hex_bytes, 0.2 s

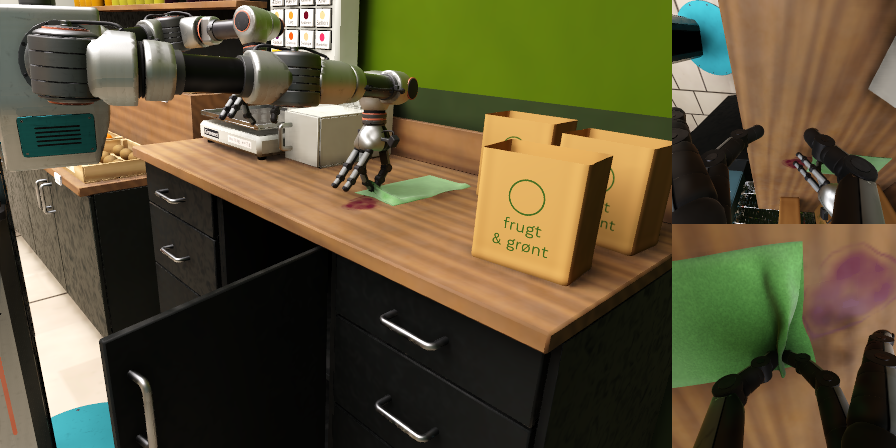R 99 363 1291, 1 100 -7, -83 -3 -55, 0, tips 0 -13 146, 23 96 135, 0 4 148, -23 96 135. L -183 220 1390, 12 98 -17, 77 2 64, 46, tips 0 33 145, 23 -103 129, 0 -31 147, -23 -103 129. Base. Camera 1264, 1 34 94, 100 -2 0

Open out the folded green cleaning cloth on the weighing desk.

7F880A7F9800800800FFF8008008008007D28278008008008007D2827800800800800800800A2D800800800800800800800800800800800800800800800
